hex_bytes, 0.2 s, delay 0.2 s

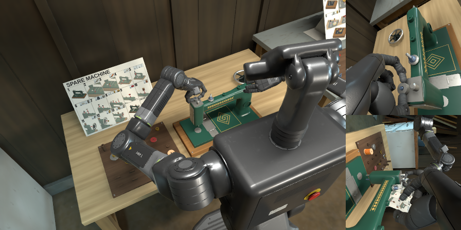R 260 755 793, -54 68 50, -78 -18 -60, 10, tips 15 29 124, 15 64 125, 6 43 75, -10 40 66, -22 39 59. L 34 799 790, 1 100 0, -70 1 -71, 7, tips 12 -31 107, 24 -60 108, 6 -45 69, -10 -41 63, -22 -41 56. Base. Camera 1036, -6 75 66, 100 8 0

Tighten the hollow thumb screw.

800800800800800800E55800800800800800800800800800800800800800800800800800800800800800EF57D784D80C8387B8810800800800800800800800800800800800800
